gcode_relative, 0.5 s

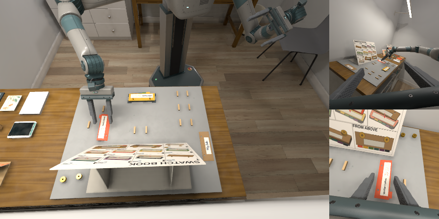R 562 -711 52, 49 -21 -84, -36 -93 3, 61. L 512 99 284, 9 -99 -7, -91 -11 39, 128. Base. Camera 981 -592 722, -47 22 -86, 39 92 2

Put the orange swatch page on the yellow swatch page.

T1 G91 G1 X13.3 Y-7.9 Z-22.0 A0.6 B-0.7 C0.0 S61.1
